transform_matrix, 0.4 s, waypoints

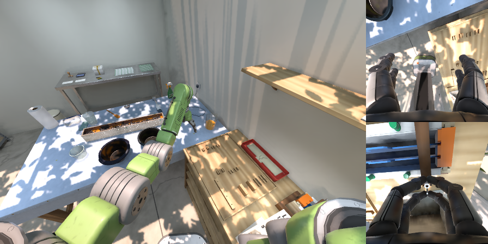R 10 -667 166, 0 0 -100, -95 -30 0, 0, tips 19 -7 146, 18 7 146, -18 7 146, -18 -6 146. L 635 -37 298, 0 0 -100, 0 -100 0, 126, tips 18 74 147, 18 -74 147, -18 -74 147, -18 74 147. Base. Camera 116 -8 847, 73 -4 -68, -6 -100 0
right matrix: 0.301 -0.954 0.005 0.010 -0.954 -0.301 -0.001 -0.667 0.003 -0.004 -1.000 0.166; gripper: 0.000; thumb: 0.019 -0.007 0.146; index: 0.018 0.007 0.146; middle: -0.018 0.007 0.146; ring: -0.018 -0.006 0.146
left matrix: 1.000 0.000 -0.002 0.635 0.000 -1.000 0.001 -0.037 -0.002 -0.001 -1.000 0.298; gripper: 0.126; thumb: 0.018 0.074 0.147; index: 0.018 -0.074 0.147; middle: -0.018 -0.074 0.147; ring: -0.018 0.074 0.147
base: 0.000 0.000 0.000

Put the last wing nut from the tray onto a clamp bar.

right matrix: 0.301 -0.954 0.005 0.010 -0.954 -0.301 -0.002 -0.667 0.003 -0.004 -1.000 0.163; thumb: 0.018 0.003 0.141; index: 0.019 -0.006 0.140; middle: -0.017 -0.005 0.141; ring: -0.017 0.007 0.140
left matrix: 1.000 0.000 -0.001 0.635 0.000 -1.000 0.001 -0.037 -0.001 -0.001 -1.000 0.298
